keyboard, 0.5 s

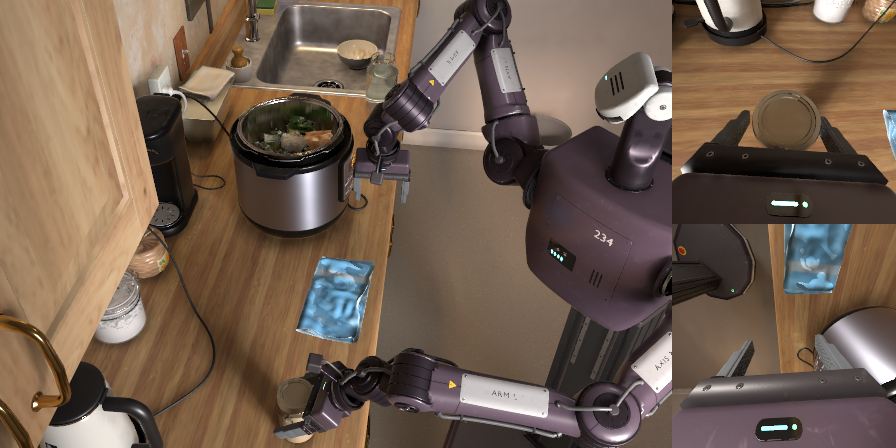R 96 985 1170, 1 99 14, -100 0 9, 88. L -81 1096 709, -71 67 20, 27 0 96, 97. Camera 2079, 0 67 74, 100 0 0

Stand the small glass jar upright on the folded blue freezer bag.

L> d1 r1 x42
